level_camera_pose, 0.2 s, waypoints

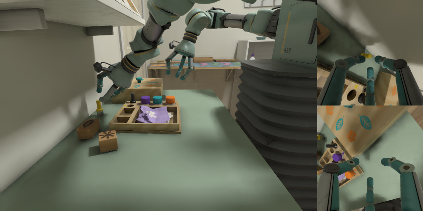R 75 143 784, -37 93 -10, 90 38 22, 60, tips 0 -38 147, 33 19 146, -33 19 146. L -205 175 605, -70 67 26, -63 -74 24, 27, tips 0 21 146, 19 -11 146, -19 -11 147. Base. Camera 261, -1 35 94, 100 3 0
R519536446463593490590538522060t500500500i500500500m500500500 L449544401430567526437426524027t500500500i500500500m500500500 B500500500

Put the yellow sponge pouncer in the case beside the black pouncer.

L448544401430567526438425523027m499500500
